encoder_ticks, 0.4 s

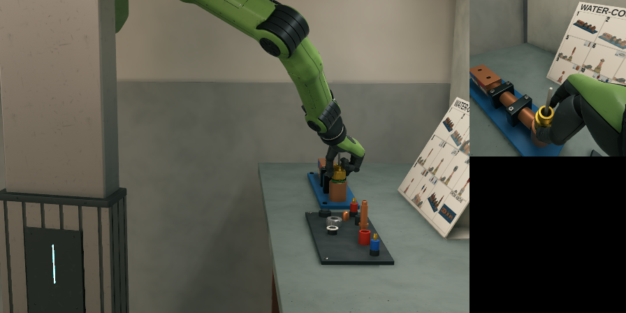R joints -39 61 79 -10 117, 312 -576 88, 35 23 -91, 56 -83 0, 19, tips 16 23 124, 15 70 126, 6 43 74, -10 40 66. Torso joints 914. Base. Camera -1669 -723 560, 95 20 -22, 21 -98 1
1600,2747,2946,1935,3383,19,16,23,124,15,70,126,6,43,74,-10,40,66,914,0,0,2048

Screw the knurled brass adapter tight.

1689,2658,3080,1461,3577,3,16,37,121,17,55,122,7,43,68,-10,40,61,914,0,0,2048
